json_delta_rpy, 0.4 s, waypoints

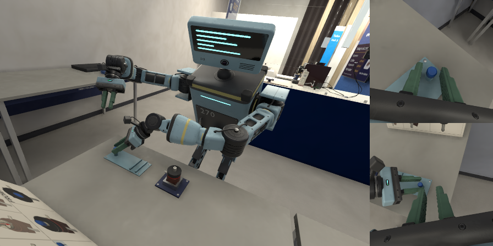R 573 -312 197, 53 41 -74, 60 -80 -1, 19. L 605 -215 43, 53 -56 -64, -73 -68 -1, 32. Base. Camera 947 310 486, -77 -46 -44, -57 81 13

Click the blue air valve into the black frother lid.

{"right": {"position": {"x": 0.0, "y": 0.2, "z": -0.2}}, "left": {"position": {"x": -0.1, "y": -0.1, "z": 3.1}, "grip": 0.09}, "base": {"forward": 0.1, "left": 0.0, "turn_left": 0.0}}
